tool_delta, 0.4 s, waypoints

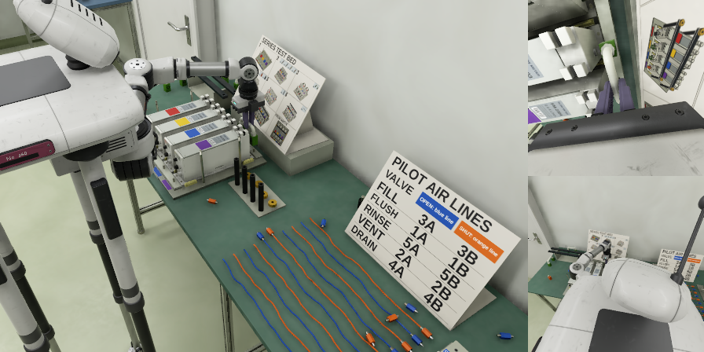R -52 953 1457, -1 100 0, 84 0 54, 12. Base. Camera 1082, 0 64 77, 100 -1 0

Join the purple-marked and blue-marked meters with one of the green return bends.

R500500510500500500488 B500500500
